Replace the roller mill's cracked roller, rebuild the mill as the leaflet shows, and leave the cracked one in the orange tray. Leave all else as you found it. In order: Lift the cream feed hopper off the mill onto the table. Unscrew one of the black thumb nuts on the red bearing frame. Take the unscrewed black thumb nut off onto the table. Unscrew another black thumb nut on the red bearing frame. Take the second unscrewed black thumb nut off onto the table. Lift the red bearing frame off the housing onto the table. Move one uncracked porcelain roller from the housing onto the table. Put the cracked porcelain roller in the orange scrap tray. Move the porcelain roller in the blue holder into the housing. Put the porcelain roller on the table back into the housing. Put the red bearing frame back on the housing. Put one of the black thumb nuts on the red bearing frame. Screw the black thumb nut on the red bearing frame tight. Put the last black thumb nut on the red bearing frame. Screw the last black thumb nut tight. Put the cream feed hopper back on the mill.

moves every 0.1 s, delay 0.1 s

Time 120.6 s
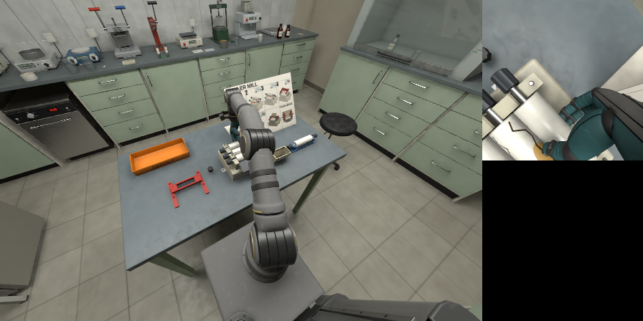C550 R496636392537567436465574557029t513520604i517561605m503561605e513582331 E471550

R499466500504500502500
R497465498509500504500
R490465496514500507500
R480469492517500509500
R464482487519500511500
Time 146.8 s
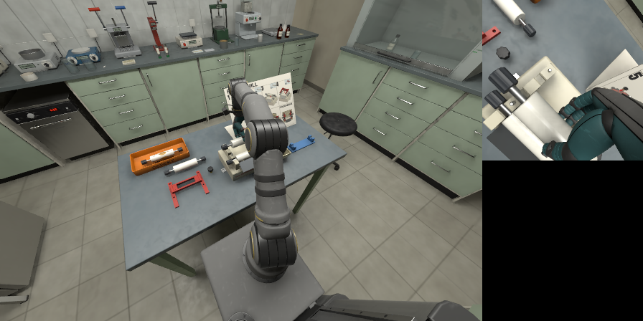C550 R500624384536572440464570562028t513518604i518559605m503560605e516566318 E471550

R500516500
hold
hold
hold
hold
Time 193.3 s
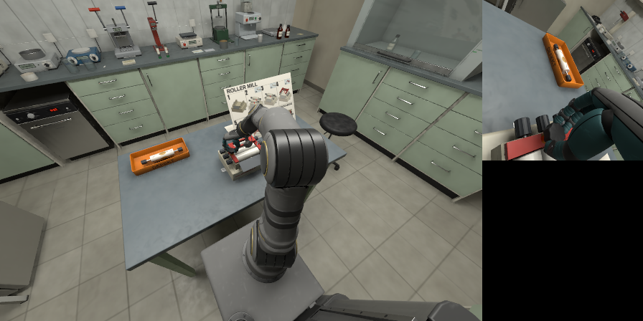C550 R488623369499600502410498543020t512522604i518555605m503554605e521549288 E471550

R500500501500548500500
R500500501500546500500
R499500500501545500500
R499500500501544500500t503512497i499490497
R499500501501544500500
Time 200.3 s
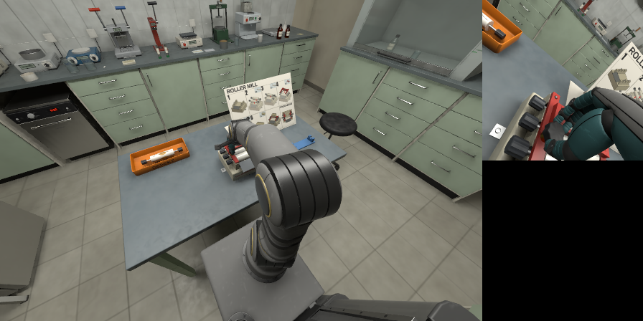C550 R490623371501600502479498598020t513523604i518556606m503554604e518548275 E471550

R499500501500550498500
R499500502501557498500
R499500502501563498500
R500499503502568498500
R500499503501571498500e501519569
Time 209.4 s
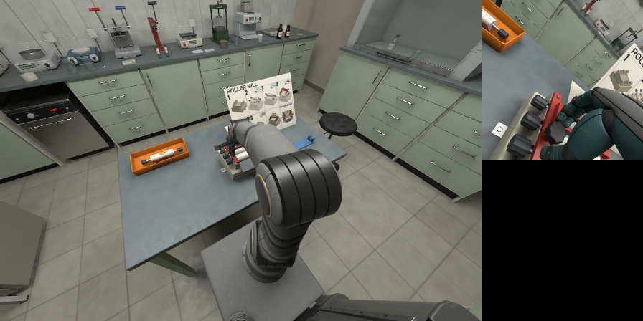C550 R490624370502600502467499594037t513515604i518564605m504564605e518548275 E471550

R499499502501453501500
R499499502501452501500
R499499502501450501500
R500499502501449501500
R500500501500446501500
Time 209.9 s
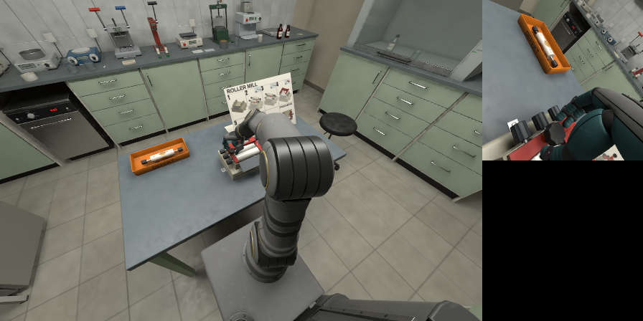C550 R489624369500600503416499554037t513515604i518564605m504564605e520548284 E471550

R501500501500442501500
R500501500500437501500e505519551
R500501500500433501500
R501501500499430500500
R501500501499429500500
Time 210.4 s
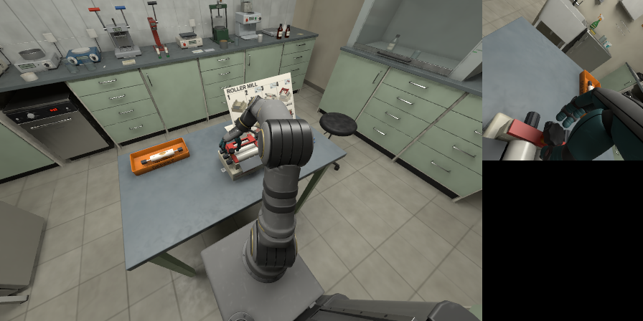C550 R489624367497600502404498471037t513515604i518564605m504564605e521554302 E471550

R500500501499434500500t500504500i500496500m500496500
R500499501499449500500t500510500i500490500m500491500
R500499500500467500500t500502500i500499500m499500500
R500499500500483500500t500506499i500497499m500499499
Rt501510498i500494498m500497499
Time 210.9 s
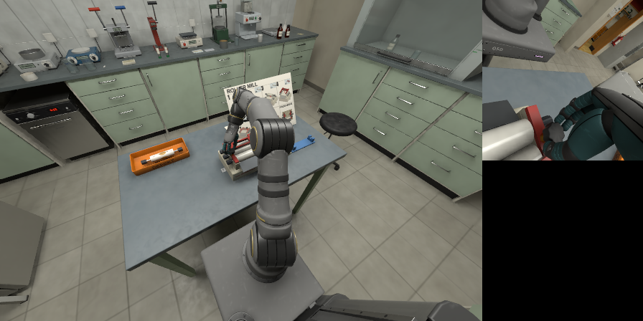C550 R490623366497600499451497413027t513520604i518559605m503560605e519565318 E471550

R500500500t501514497i500490498m500494499
hold
hold
R500500500500522500500t501512497
R500500500500545500500
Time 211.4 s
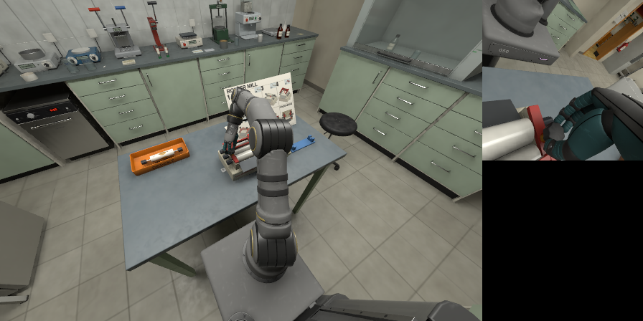C550 R490623366497600499454497411021t513523604i518557605m503556604e518565318 E471550

R500500500500563500500
R499500500500569500500
R499500500500571500500
R500500500500570500500
R500500500500566500500
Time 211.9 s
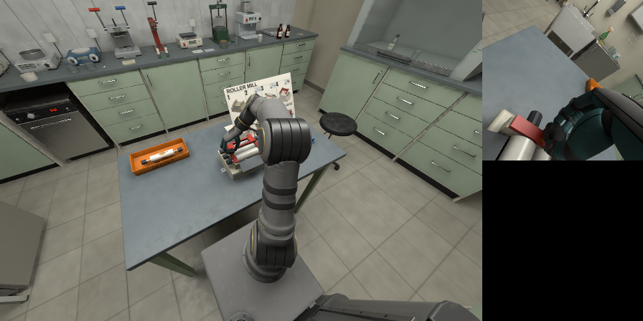C550 R488623368498600502402498479020t512523604i518556605m503556604e521556305 E471550

R500500500500561501500
R499500500500556501500
R499500500501552500500
R499500500500550500500
R500501500500548499500t504512497i499493498
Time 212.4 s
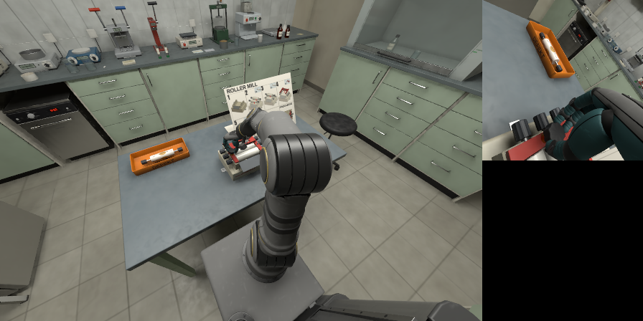C550 R489623369499600503419498559020t511523604i518556605m503556604e520549286 E471550

R500501500500546499500
R500501501501544499500
R499501501501543500500
R499501501501542500500
R499501501500544500500
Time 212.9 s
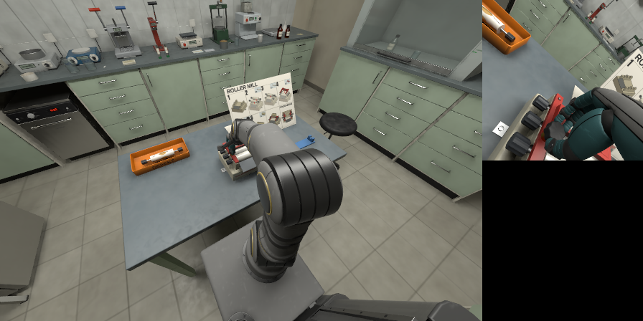C550 R490624370501600502471499596020t513524604i518558605m503556604e519548276 E471550

R499501502500547499500
R499501502500552498500
R500500502501559498500
R500500502502565498500
R500500503502569498500t504510497i499490497m501497499
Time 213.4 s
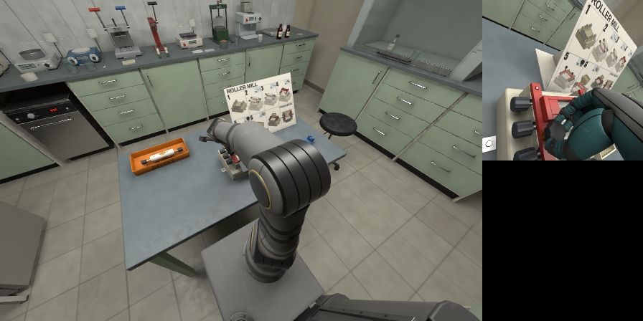C550 R491624370502600499541500591020t512525604i518558605m503557604e517548280 E471550

R500500503501571498500e499520570
R500500502500572498500
R500500502500572498500
R500501502499572498500
R501501502499566498500t502507498i500495499m500499500
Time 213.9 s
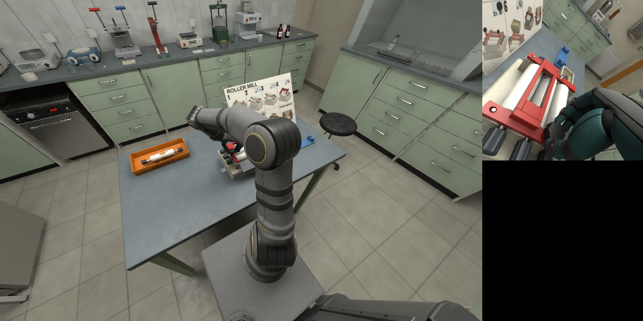C550 R493624369501600499599499514020t513524604i518557605m504556604e516555304 E471550

R501500501499550498500t500501500i500499500m500499500
R500500501499524499500t500499500i500501500m500501500
R501500501499487499500t500499500i500502500m500502500
R501500501499457500500t501498500i500502500m500503500
R501500500500438500500t501497500i500503500m500503500
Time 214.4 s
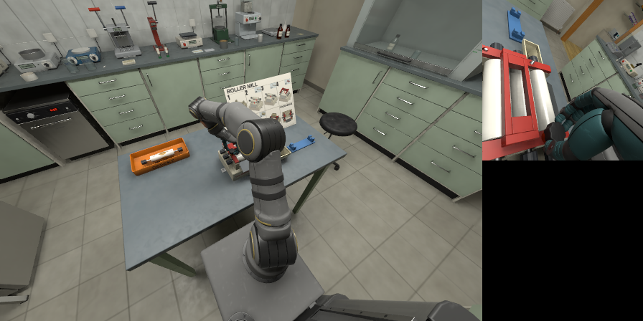C550 R493624368502600497597498474024t512522604i518559605m504558604e512563315 E471550

R500499500500431500500t500493500i500505500m500505500
R500499499500429499500t500493500i500504500
R500499499500428499500m500504500
R500500499500429500500m500502501
R501500500500430500500
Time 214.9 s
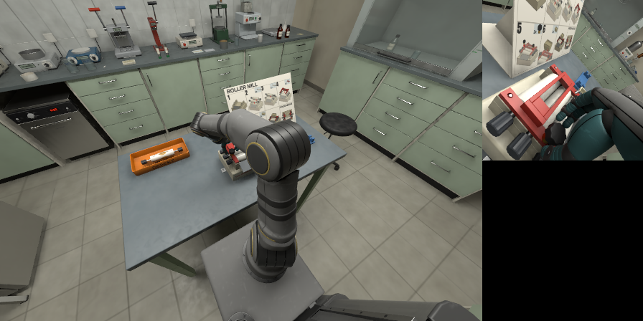C550 R492624370503600499576498565036t513515604i518564605m504564605e516551295 E471550

R500500500500434500500
R500499501501440501500
R501498502501447501500
R501498503501453501500i500501501
R502498503502456501500
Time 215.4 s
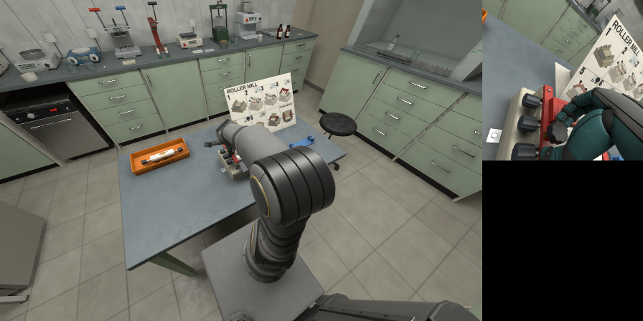C550 R490625370503600500498500600038t513514604i518564605m504564605e517548276 E471550

R501498503501458501500
R501498502501457501500
R500499502501455501500
R499499502501453501500
R499499502501452501500
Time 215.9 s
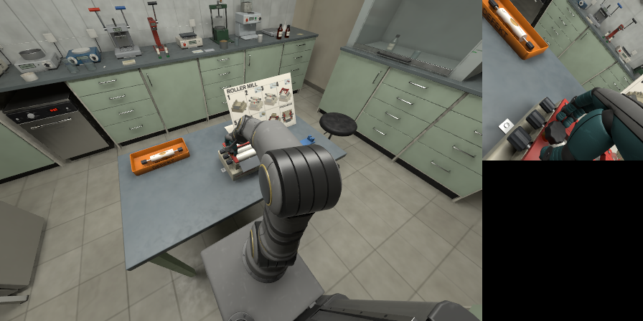C550 R489624370501600502441499581038t513514604i518565606m504564605e520548278 E471550

R499499502501450501500
R500499501501448501500
R500500501500445501500
R500500501500440501500
R500500501500436500500e504521552
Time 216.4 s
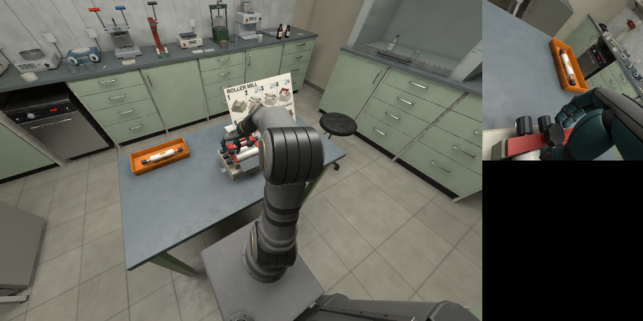C550 R488624369498600503402498521038t513514604i518565606m504564605e520550292 E471550

R500500501500432500500
R501500500499430500500
R501500500499429500500
R501501500499438500500t500505501i500493500m500494500
R500500500499454500500t500511501i500488500m500489500
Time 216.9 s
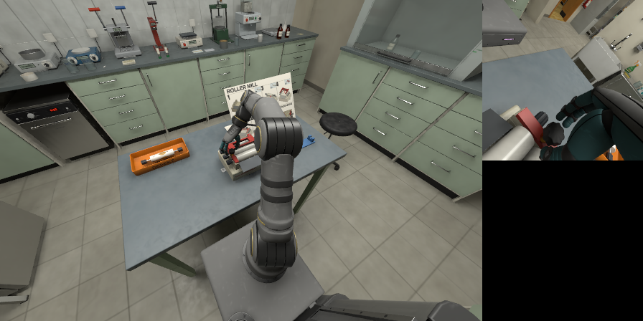C550 R489624366497600500428498431038t513514604i518565606m504564605e520560312 E471550

R500500500499472500500t500503500i500497499m500499499
Rt500509498i500495498m500497499
Rt501511497i500492498m500497499
Rt501512497m500494499
hold
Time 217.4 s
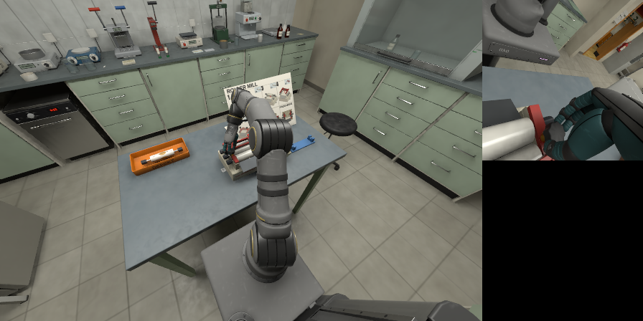C550 R490624366497600498454497411022t513522604i518557605m504556605e518566319 E471550

Rt501511497i499492498
R500500500500504500500t501512497
R500500500500522500500i499491497
R500500500501544500500
R500500500501561500500t501513497
R500500500500568500500t502513497
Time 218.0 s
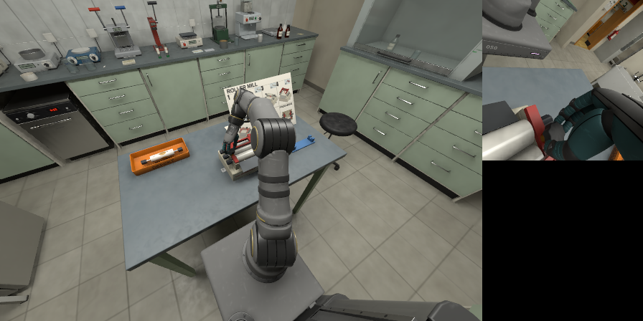C550 R490624366497600499438498422021t512522604i518556605m504555604e519563316 E471550

R500500500500570500500
R500500500500569500500
R500499500500565500500
R500499500500561501500
R500499501500556501500
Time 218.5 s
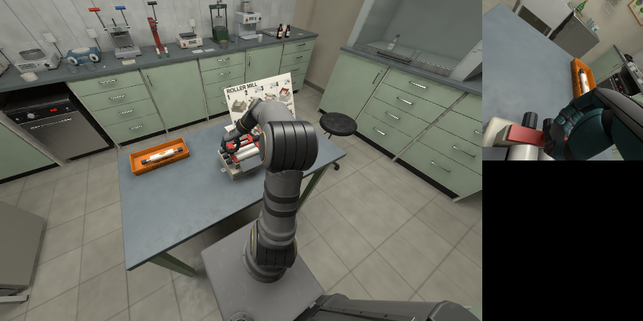C550 R488624368499600502400499507021t512522604i518556605m503555604e521552297 E471550

R500499501501552501500
R500500501501549500500
R500500500500547499500
R500500500500546499500
R500500501500545500500
